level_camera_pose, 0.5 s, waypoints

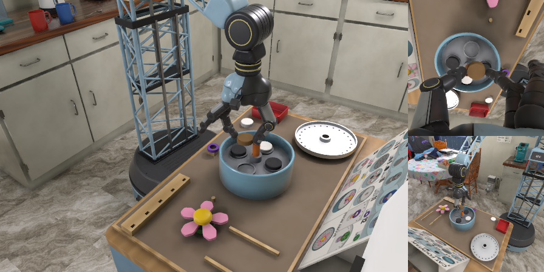R 87 504 716, 0 100 0, -90 0 44, 40, tips 0 -32 176, 30 113 166, 0 31 178, -30 112 168. Camera 666, -2 58 82, 100 4 0
R522626429500600500410500544040t500500500i500500500m500500500r500500500

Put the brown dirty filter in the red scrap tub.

R538628476500600501415500553025t500502500i500500501m500497499r500506495
